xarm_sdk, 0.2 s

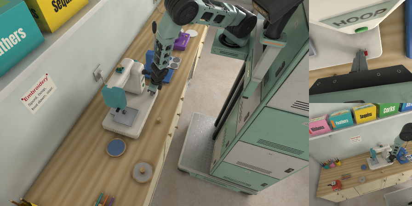R 582 137 64, 20 0 -98, 0 -100 0, 0. Camera 313 839 966, 20 -57 -80, -94 -34 0
arm.set_servo_cartesian([582.2, 136.9, 63.7, 179.9, -11.7, 0.0])
arm.set_gripper_position(0)

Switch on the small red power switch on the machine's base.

arm.set_servo_cartesian([580.3, 143.6, 79.4, 179.8, -11.7, 0.0])
arm.set_gripper_position(37)
